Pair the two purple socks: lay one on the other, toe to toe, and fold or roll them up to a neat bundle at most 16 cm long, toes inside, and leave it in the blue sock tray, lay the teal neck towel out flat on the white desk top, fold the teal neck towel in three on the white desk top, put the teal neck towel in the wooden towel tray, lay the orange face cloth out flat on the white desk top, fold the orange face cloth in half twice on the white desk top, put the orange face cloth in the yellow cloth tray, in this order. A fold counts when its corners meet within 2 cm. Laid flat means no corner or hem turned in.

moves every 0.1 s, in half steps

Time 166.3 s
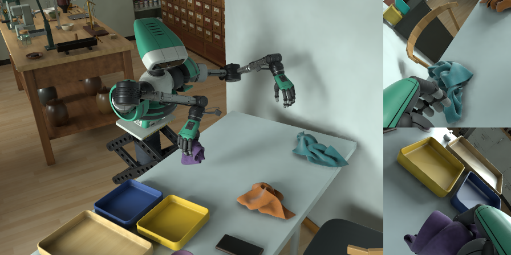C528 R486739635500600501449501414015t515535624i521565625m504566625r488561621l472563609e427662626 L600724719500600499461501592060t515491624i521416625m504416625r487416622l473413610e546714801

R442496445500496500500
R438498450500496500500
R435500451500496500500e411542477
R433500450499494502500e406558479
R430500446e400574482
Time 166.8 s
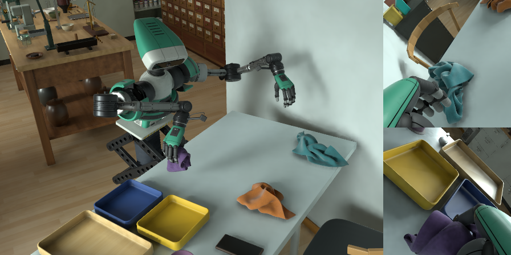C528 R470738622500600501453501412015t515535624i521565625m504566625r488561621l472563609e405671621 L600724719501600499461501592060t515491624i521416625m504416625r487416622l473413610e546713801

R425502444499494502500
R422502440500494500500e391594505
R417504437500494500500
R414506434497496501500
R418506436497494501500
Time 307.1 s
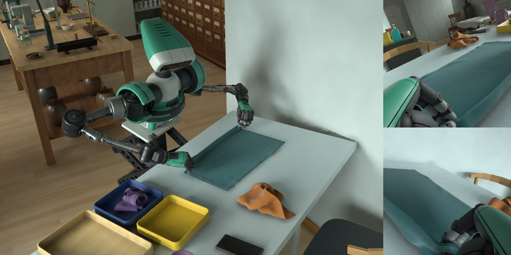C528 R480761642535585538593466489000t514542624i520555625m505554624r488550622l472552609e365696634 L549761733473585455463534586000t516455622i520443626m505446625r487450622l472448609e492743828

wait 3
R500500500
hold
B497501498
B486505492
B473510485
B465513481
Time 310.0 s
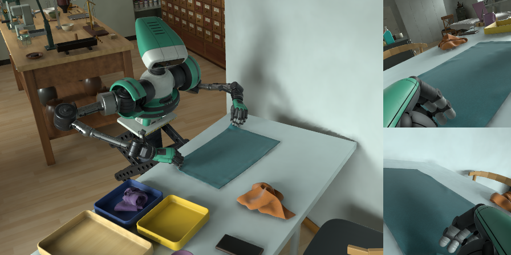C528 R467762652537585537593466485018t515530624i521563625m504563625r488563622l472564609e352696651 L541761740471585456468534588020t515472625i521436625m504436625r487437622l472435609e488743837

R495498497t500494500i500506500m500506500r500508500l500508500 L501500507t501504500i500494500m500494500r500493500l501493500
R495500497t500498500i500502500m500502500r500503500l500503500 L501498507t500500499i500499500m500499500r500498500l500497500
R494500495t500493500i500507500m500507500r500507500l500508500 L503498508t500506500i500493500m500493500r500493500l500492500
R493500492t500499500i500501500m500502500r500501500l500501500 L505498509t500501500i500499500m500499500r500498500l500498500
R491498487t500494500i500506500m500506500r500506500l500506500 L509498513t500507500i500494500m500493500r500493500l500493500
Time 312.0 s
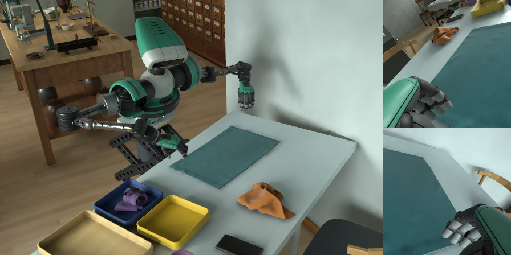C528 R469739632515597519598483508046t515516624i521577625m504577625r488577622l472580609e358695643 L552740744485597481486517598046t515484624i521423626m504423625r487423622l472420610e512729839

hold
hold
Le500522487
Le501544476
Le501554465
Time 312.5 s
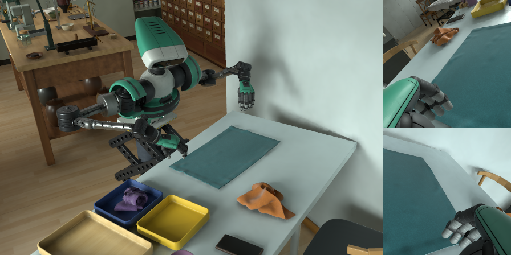C528 R469739632516597519598482508046t515516624i521577625m504577625r488577622l472580609e358694643 L552740744485597480486518597046t515484624i521423626m504423625r487423622l472420610e512733837

Le502554463
Le502552459
R504500497499498502500 L495500493501502498500e505546458
R519500485496488503500 L479498465502510496500
R538500472493478505500 L459498438503518495500
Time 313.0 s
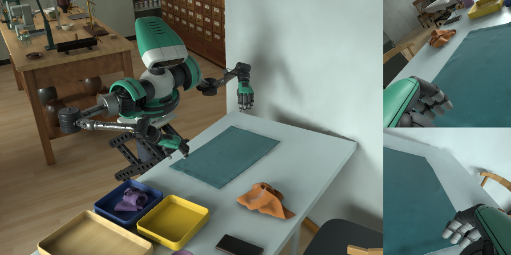C528 R470739631514597519598484511046t515516624i521577625m504577625r488577622l472580609e360695641 L551740742486597481488517598046t515484624i521423626m504423625r487423622l472420610e513744828

R548502465491474505500 L449500422505524494500
R550502466491474505500 L447502421503524493500
R547502472491474505500 L446500423503524493500e559464480
R545500475491474505500 L444498424501522494500
R544502477491476505500 L443496426501522494500
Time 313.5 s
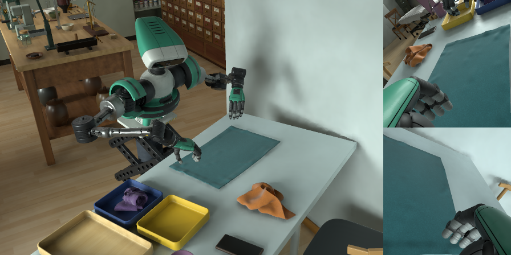C528 R482740623505599513593490537046t515516624i521577625m504577625r488577622l472580609e377701629 L536740721489599488511513599046t515484624i521423626m504423625r487423622l472420610e528735823

R543502476492478503500 L441498425500522496500
R539502479492480503500 L442498423500520496500
R536502480492480503500 L442498423500520496500
R535502483492482503500 L440498422500520496500
R533502487492482503500 L439498424499520497500
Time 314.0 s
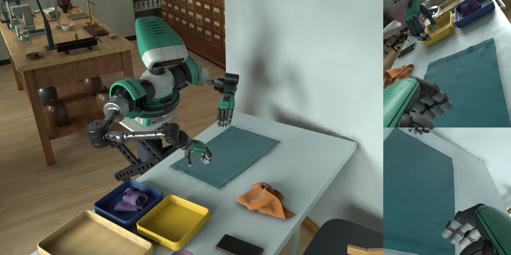C528 R492740617501600508585495552046t515516624i521577625m504577625r488577622l472580609e393704623 L522740702491599492529510595046t515484624i521423626m504423625r487423622l472420610e540736803

R530504488493484501500e545498491 L440500426497518496500
R528508489495486502500 L441502429497518496500
R527508491495486502500 L439504433500518496500
R527508495495486502500 L436504435500518496500
R528508498493486501500 L431508440499516497500
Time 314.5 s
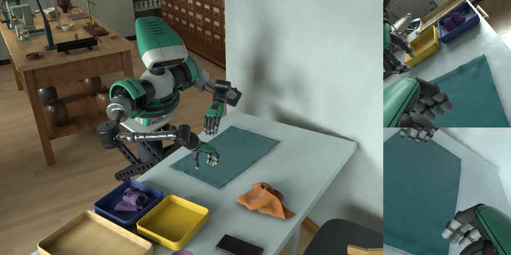C528 R499742615498600503578499563046t515516624i521577625m504577625r488577622l472580609e404704622 L507741685493600494544509589046t515484624i521423626m504423625r487423622l472420610e542740779

R529510501493486501500 L428510443499516497500
R529512501495486502500 L428514443499516497500
R529514501495488502500 L425516444497516496500
R527516504495490502500 L422520445496514498500
R525516508496490500500 L418520445498514499500
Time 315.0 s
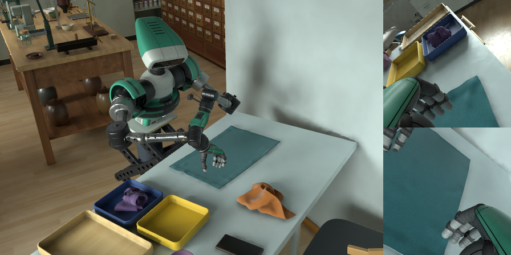C528 R506746615497600498570504571046t515516624i521577625m504577625r488577622l472580609e414706622 L488745671495600494556508583046t515484624i521423626m504423625r487423622l472420610e537741759

R522516509496490500500 L416520448498514499500
R522518510497492501500 L417520451498514499500
R521518512496492503500 L418522454498512499500
R520518514496494503500 L425520457500512500500
R514510509 L451514472
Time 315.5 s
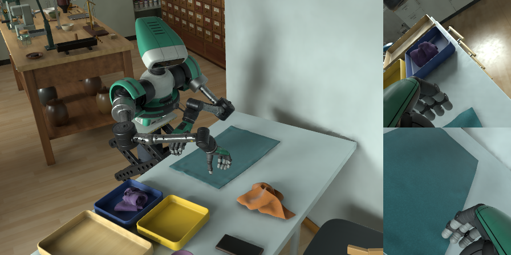C528 R511751618495600495565507576046t515516624i521577625m504577625r488577622l472580609e421707622 L469750659495600495565507576046t515484624i521423626m504423625r487423622l472420610e528742743

hold
L498500499497500501500
hold
hold
Le513488502
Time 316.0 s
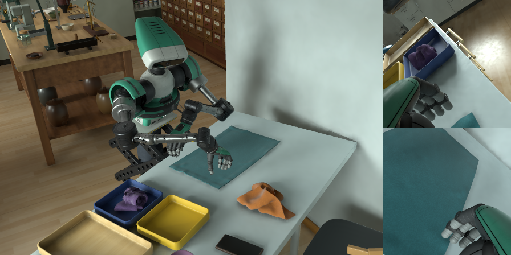C528 R512751618495600495565507575046t515516624i521577625m504577625r488577622l472580609e421707622 L468751659495600494565507575046t515484624i521423626m504423625r487423622l472420610e527742742

Le535462501
Le548440501
Le550428502
Le544426501
Le539422501
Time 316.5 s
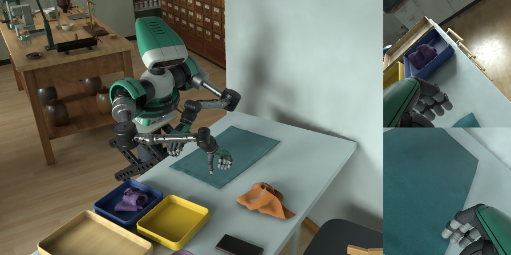C528 R512751618495600495565507575046t515516624i521577625m504577625r488577622l472580609e421707622 L468751659495600494565507575046t515484624i521423626m504423625r487423622l472420610e537728742

R499500502 Le533422500
Le527424500
hold
Le506478501
hold
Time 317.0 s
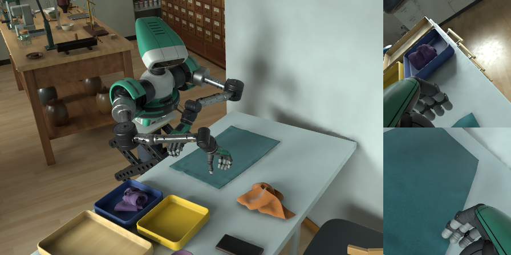C528 R512751618495600495565507575046t515516624i521577625m504577625r488577622l472580609e421707622 L468751659495600494565508575046t515484624i521423626m504423625r487423622l472420610e542714742

hold
hold
R502518496505500494500 L497516492507500495500
R506536492512500488500 L494532484512500490500
R505546489514500489500 L492540480512500488500
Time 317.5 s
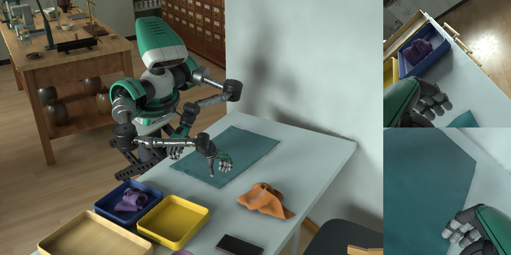C528 R512755617500600500565500576046t515516624i521577625m504577625r488577622l472580609e421709623 L467755657499600499565501576046t515484624i521423626m504423625r487423622l472420610e540713739

R503540493512500490500e498518504 L494538486509500491500
R501534498508500493500 L496532494507500495500
R496528498505500494500 L498528499504500497500
R498524499504500495500 L498524499501500498500
R496522498 L499520497501500498500
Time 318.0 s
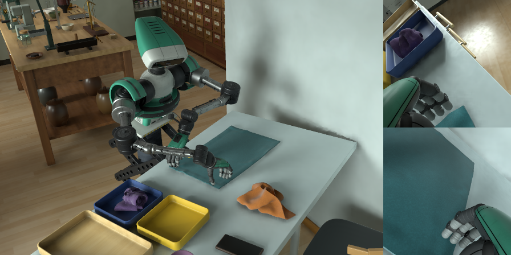C528 R513763616505600506565492575046t515516624i521577625m504577625r488577622l472580609e420714623 L467762655503600504565495575046t515484624i521423626m504423625r487423622l472420610e537715735

R497512501501500498500 L500512500
hold
R499498502 L499500502
hold
hold
R500502500 L500502500
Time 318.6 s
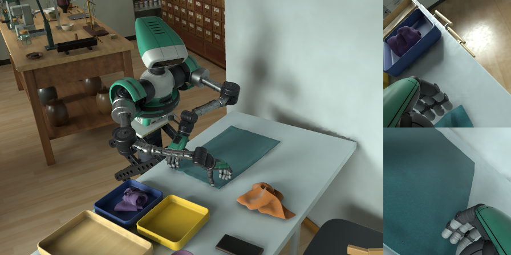C528 R512764616506600506565491575046t515516624i521577625m504577625r488577622l472580609e419715624 L467764655503600504565495575046t515484624i521423626m504423625r487423622l472420610e536715735

R499504497 L499506497
R499506497502500501500 L499508497
R499508497 L497510496
R498508499 L496508498
R498506499 L498506499
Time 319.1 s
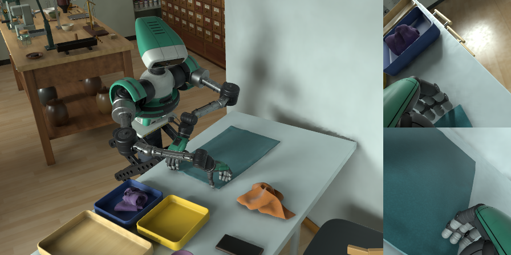C528 R512766616506600507565491575046t515516624i521577625m504577625r488577622l472580609e420715624 L466766655503600505565494575046t515484624i521423626m504423625r487423622l472420610e536716734

R500504500 L500504500
R500506500 L500506500
L500506500
L500508500
R502506501t501504500i500498500m500499500r500495500l500495500 L502506501500498500500t501497500i500502500m500501500r500504500l500504500
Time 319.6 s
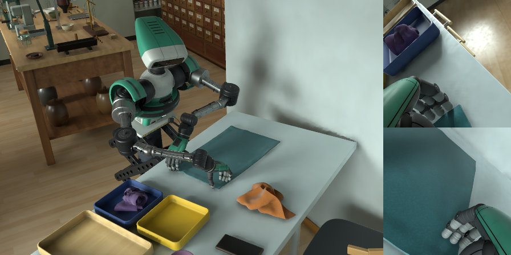C528 R512766616506600507565491575046t515516624i521577625m504577625r488577622l472580609e420715624 L466766655503600504565495575046t515484624i521423625m504423625r487423622l472420610e536717734

R503506504t501508499i500496499m500498499r500494500l500493500 L503506504t501491499i500504500m500502500r500506500l500507500
Rt501517497i500492499m500496499 L505506504t501482497i500509499m500504499
R504506506t502526494i500488498m500493498 L506506505t502474493i499515497m500507498r500504500
R504504506t502526493i500487498m500492499r500498500l500498500 L506506505t502474493i499516497m500509498r500503500l500503500
R505502504i500489498m500492499r500496500l500496500 L504504506t502483495i500512498m500508499r500505500l500504500
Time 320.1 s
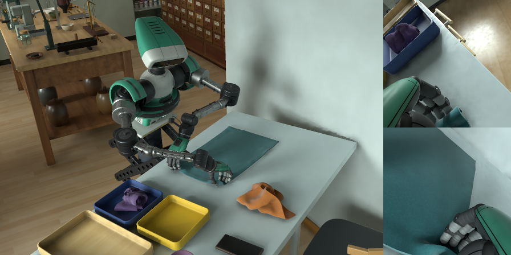C528 R513767617506600507565491575014t517539620i521565624m504571624r488571622l472573609e421716624 L467767655503600504565495576013t516461620i520436623m504430624r488429622l472427610e536717735

R503502504t501510497i500491498m500493499r500494500l500494500 L502500505i500507499m500506500r500506500l500506500
R503502504t500502501i500495499m500495500r500494500l501494500 L504502506t500498500i500506499m500504500r500506500l500506500
R503504504t499500501r500494500l501495500 L505504504t499500501r500505500l500505500
R503504504t499498502i500497500l500496500 L505504504t499502502i500504500r500504500l500504500
R505504504t499500501i500496500m500497500r500496500l500497500 L505504504t499499500i500505499m500503500r500503500l501503500
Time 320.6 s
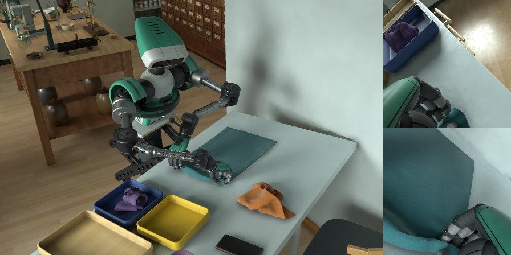C528 R514767618506600507565491575005t517543620i521562623m504564624r488564622l473566609e421716624 L468767656503600504565495576007t517459620i520438624m504435624r488437622l472435610e537717736

R505504504t499500501i500497500l500497500 L504504506t500499500i500503500l501503500
R505506504t500508498i499494499m500496500r500498500 L504506506t500492497i500507498m500504499r500502500
R503506504r500498500l500498500 L506506505
R504506506t501514494i500491497m500495499r500498500l500498500 L506506505t501486495i500510497m501505499r500502500l500501500
Rr500497500l500497500 L506504505t501486494i500511497m501505499
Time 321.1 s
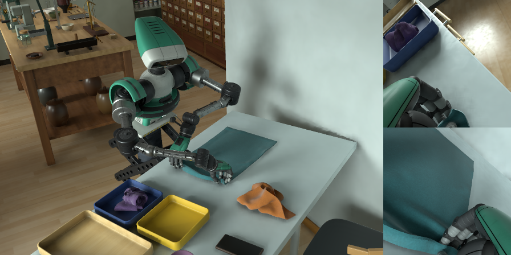C528 R514767618506600507565491575004t517541622i520559624m504561624r488560622l472562609e421716624 L468767657503600504565495576004t517458620i521440624m504438624r488440622l473438610e538717737

R505504504t501517493i500489497m501494499 L506506505t501485494m501506499r500502500l500502500
R505504504t501517492i499489496 L505506507i499512496m500506498r500502500
R506506505t501518492m500494498r500499500l500499500 Lt501484493i499513496m500506498r500503500l500502500
R505506504t501519492i499488496m500494498r500498500l500499500 L505506507m500507498l500502500
R505506504
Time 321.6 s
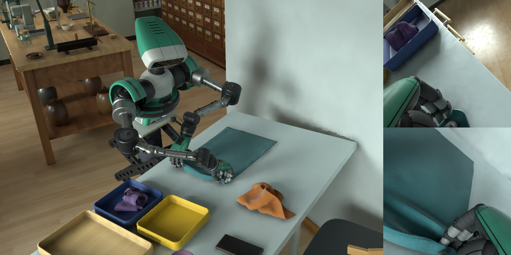C528 R515767620506600507565491575003t517541622i520558624m504559624r488557622l472559609e422716624 L469767658503600503565496576002t517457621i521440624m504440624r487443622l473441610e539717738

Rl500499500 L505506504t501484493i499514496r500502500l500502500
Rt502520491i500487495m500493498r500499500l500498500 Lt501483492i499514495m500507497
R502504501 Lr500502500
L504506502t501482492i500515495m501507497l500501500
R502506501r500499500
Rt502521490 Lr500502499
Lt501481491m500508497l500501500
Lm500508497
hold
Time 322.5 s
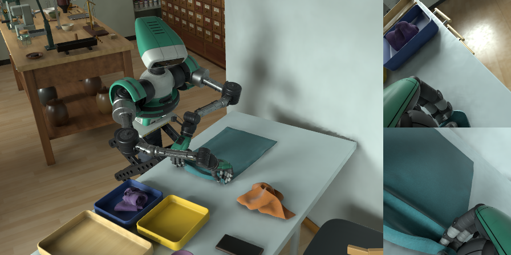C528 R515767620506600507565491575002t517541622i521558625m504559625r488554622l472557609e422716624 L470767659503600503565495576001t517457622i521441625m504441625r487445622l472444610e539717739

Li499515494l500501500
R502504501 L501504503m501508497
R502498501497500501500 L503498504500502500500
R503490504496500503500 L505490504496502503500
R506480505496500505500 L506480505t501480491r500502500
R508472506496500505500i500487495 L505476507496500503500
R510470507494500504500m501493497l500499500 L507472508496500503500
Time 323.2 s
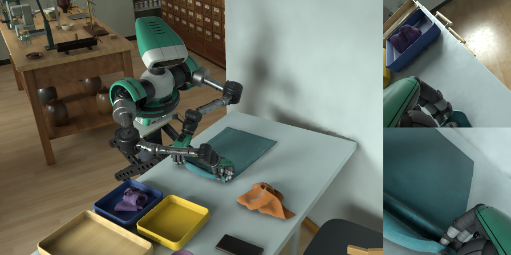C528 R516763621504600505565494576002t517541622i521558625m504559625r488554622l472557609e423715624 L471764659501600502565498576001t517457622i521441625m504441625r487447622l472445610e540717741

R511470510 L509470509i499516494
R516466512496500503500 L512466512l500501500
R519462516496500503500 L518464518
R524460523496500503500 L524460525
R527460531496500503500 L528460529
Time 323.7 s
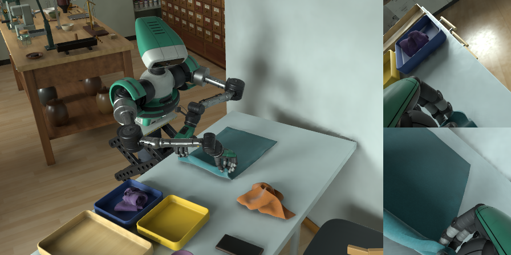C528 R520755624501600501565498576002t518541622i522558625m504559625r488554622l472556609e427711624 L474755663501600500565500576001t517457622i521441625m504441625r487447622l472446610e544714745

R530462535 L529462532
R532466535 L533464534
R530472535 L532470535
R530478535e526486506 L534478536
R532482535 L533482538
